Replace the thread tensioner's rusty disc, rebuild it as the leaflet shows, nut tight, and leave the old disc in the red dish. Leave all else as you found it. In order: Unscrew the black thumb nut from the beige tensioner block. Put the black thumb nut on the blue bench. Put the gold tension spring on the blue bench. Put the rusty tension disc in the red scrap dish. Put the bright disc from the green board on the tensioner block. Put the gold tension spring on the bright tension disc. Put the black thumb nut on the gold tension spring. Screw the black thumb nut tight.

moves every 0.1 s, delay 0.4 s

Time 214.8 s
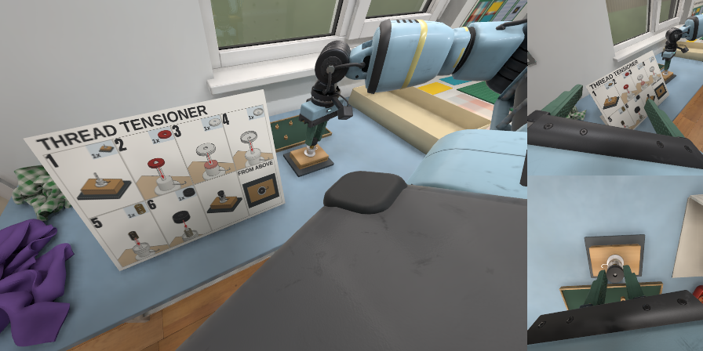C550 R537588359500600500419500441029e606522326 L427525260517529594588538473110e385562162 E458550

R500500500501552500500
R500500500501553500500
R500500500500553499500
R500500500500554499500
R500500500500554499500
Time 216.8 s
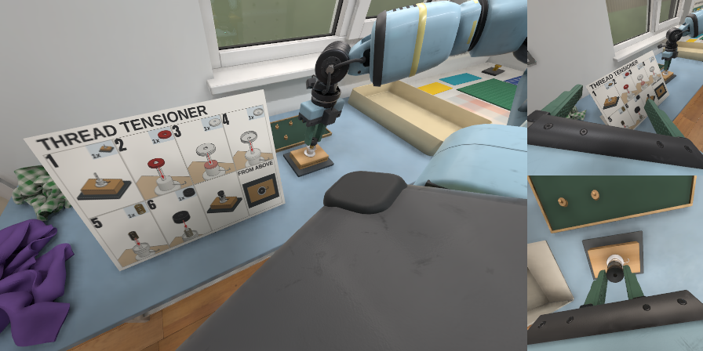C550 R537589360499600500596501528029e600507324 L427525260517529594588538473110e385562162 E458550

R500500499500554499500
R500500499500553499500
R500500499500553499500
R500500499500554499500
R500500499500554500500
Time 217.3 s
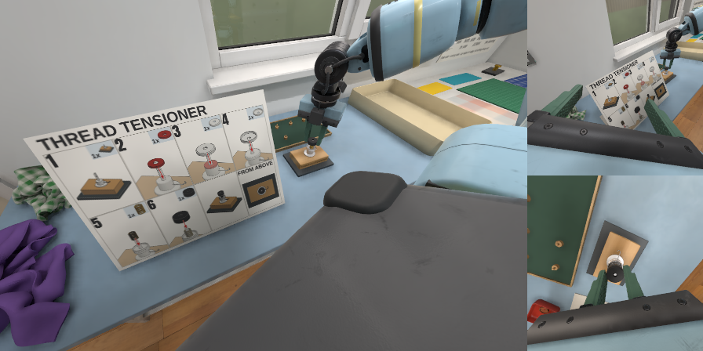C550 R537589360500600501575501434029e595499323 L427525260517529594588539473110e385562162 E458550

R500499500500549500500
R500499500500531500500
hold
hold
hold
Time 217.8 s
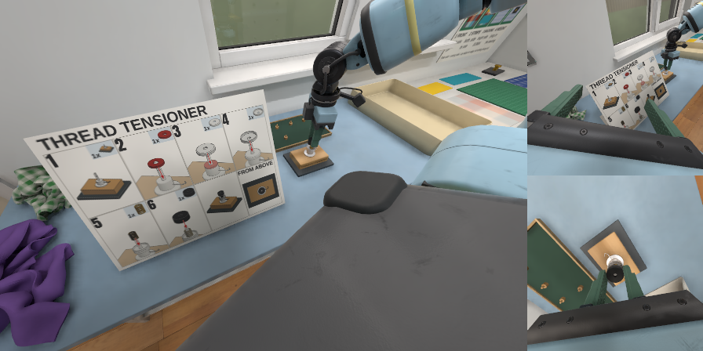C550 R537589360500600500484500401029e585489320 L427525260517529594588539473110e385562162 E458550

R500499500500500500515
R500499500500497500510
R500500500500478500500
R500500500499457500500
R500501500499448500500
